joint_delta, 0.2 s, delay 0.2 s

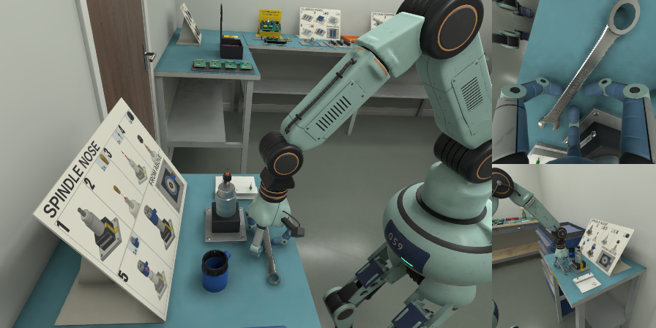R joints 8 28 105 2 37 7, 473 -64 0, 4 0 -100, 96 -28 4, 37, tips 0 -27 133, 23 13 133, -23 13 132. Torso joints 254. Camera 735 379 553, -34 -77 -54, -93 37 7

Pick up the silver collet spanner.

R500502501500497500491t500505500i496498500m504498500
